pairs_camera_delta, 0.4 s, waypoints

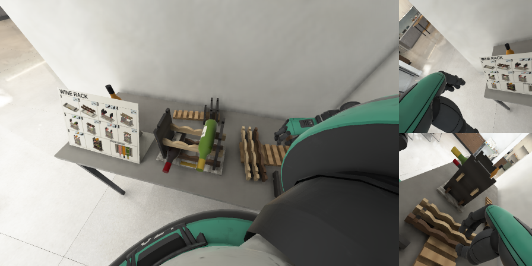R 353 38 600, -11 54 83, -98 -19 -1, 20, tips 15 29 125, 24 64 126, 6 64 125, -10 40 66, -22 39 59. L -532 -91 180, -1 62 78, 45 70 -55, 96, tips 15 12 123, 21 -106 124, 4 -106 125, -13 -107 122, -28 -104 102. Base. Head -27 50. Camera 657, 1 -62 -78

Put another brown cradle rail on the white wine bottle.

R: position x=-42 y=+35 z=+102 rotation rx=-4.4 ry=-5.7 rz=+0.2 grip=-1 thumb thumb_x=+0 thumb_y=+0 thumb_z=+0 index index_x=+0 index_y=+0 index_z=+0 middle middle_x=+0 middle_y=+0 middle_z=+0 ring ring_x=+0 ring_y=+0 ring_z=-1 little little_x=+0 little_y=+0 little_z=+0 | L: position x=+0 y=+0 z=+0 | base forward=+0 left=+0 turn_left=+0.0 | head pan=+0.1 tilt=+0.0
